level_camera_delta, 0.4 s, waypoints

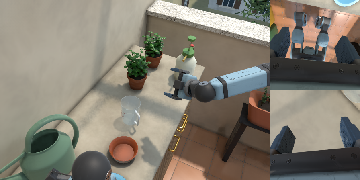R 186 666 766, -54 41 74, -22 78 -59, 94. L -64 620 242, 0 100 0, 44 0 90, 94. Camera 986, 3 68 73, 100 -5 0

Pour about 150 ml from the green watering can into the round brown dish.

R486507498525489509500 L500500500
